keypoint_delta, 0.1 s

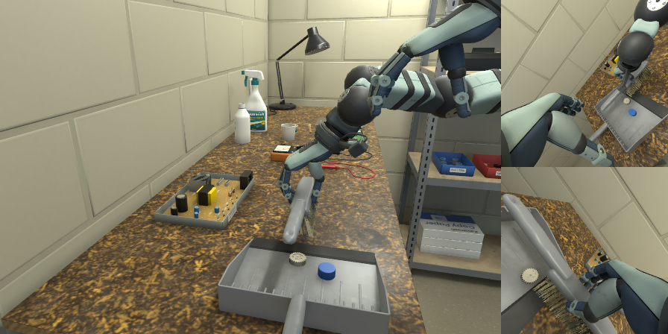R 94 292 610, 2 100 -1, -98 2 20, 30, tips 13 15 104, 19 57 106, 4 57 105, -11 56 102. L 205 82 419, -1 100 1, 96 1 -27, 81, tips 13 10 103, 18 -89 104, 3 -89 105, -11 -90 102. Camera 394, -1 35 94, 100 2 0

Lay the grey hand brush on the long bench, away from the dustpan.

R501499501486500502515500496t503541482i498474489m500490496r500493498 L500500500
